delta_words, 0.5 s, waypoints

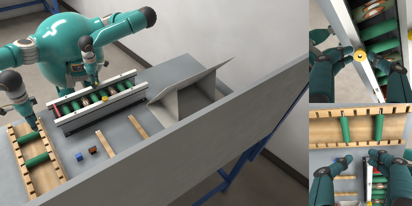R -444 800 575, 0 100 -1, -56 1 83, 32, tips 0 -25 145, 12 24 146, -12 24 146. L -260 855 876, 0 100 1, 16 1 -99, 30, tips 0 24 145, 12 -23 146, -12 -23 146. Base. Camera 984, 4 75 66, 100 -5 0

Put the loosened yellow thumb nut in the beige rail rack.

R right 0 open 1t500500500i500500500m500500500 L left 1 cw 66 tipleft 1 open 2t500500500i500500500m500500500 B500500500
